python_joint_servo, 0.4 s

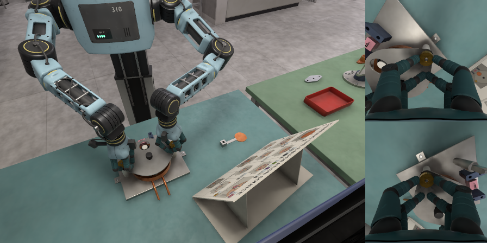R joints 83 -4 -107 47 96 -73 -123, 547 23 945, 0 0 -100, -99 10 0, 23, tips 19 -19 131, 19 20 131, -19 9 129, -19 -11 129. L joints 58 39 -69 91 -115 90 113, 498 183 946, 0 0 -100, 41 91 0, 21, tips 18 18 130, 19 -18 130, -19 -5 126, -19 5 126. Torso joints 805. Base. Camera 955 197 1555, -69 5 -72, 11 99 -3
right.servo_j([1.450, -0.077, -1.871, 0.815, 1.680, -1.272, -2.142])
right.gripper.move(0.023)
right.move_thumb(0.019, -0.019, 0.131)
right.move_index(0.019, 0.020, 0.131)
right.move_middle(-0.019, 0.009, 0.129)
right.move_ring(-0.019, -0.011, 0.129)
left.servo_j([1.007, 0.679, -1.201, 1.590, -2.004, 1.573, 1.980])
left.gripper.move(0.021)
left.move_thumb(0.018, 0.018, 0.130)
left.move_index(0.019, -0.018, 0.130)
left.move_middle(-0.019, -0.005, 0.126)
left.move_ring(-0.019, 0.005, 0.126)
torso.move(0.805)
base.move(0.000, 0.000, 0.000)

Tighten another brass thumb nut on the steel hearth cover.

right.servo_j([1.454, -0.103, -1.897, 0.721, 1.722, -1.270, -1.167])
right.gripper.move(0.006)
right.move_thumb(0.019, 0.006, 0.119)
right.move_index(0.019, -0.016, 0.112)
right.move_middle(-0.019, -0.018, 0.113)
right.move_ring(-0.019, 0.017, 0.113)
left.servo_j([1.075, 0.711, -1.315, 1.664, -1.952, 1.527, 0.948])
left.gripper.move(0.006)
left.move_thumb(0.018, -0.005, 0.119)
left.move_index(0.019, 0.016, 0.110)
left.move_middle(-0.019, 0.015, 0.113)
left.move_ring(-0.019, -0.015, 0.112)
torso.move(0.804)
